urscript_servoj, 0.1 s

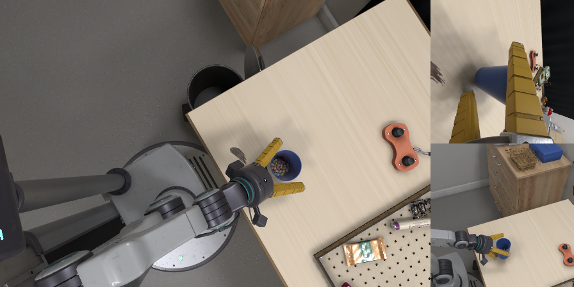R joints 4 -26 144 11 -90, 379 -24 813, 77 -6 -64, 63 -5 77, 101. Torso joints 148. Camera 236 60 1554, 4 7 -100, 86 -50 0
servoj([0.0768, -0.4479, 2.5206, 0.1883, -1.5731])
rq_move(0)
set_torso([0.148])

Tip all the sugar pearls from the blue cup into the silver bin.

servoj([0.0768, -0.4462, 2.5179, 0.1927, -1.5717])
rq_move(76)
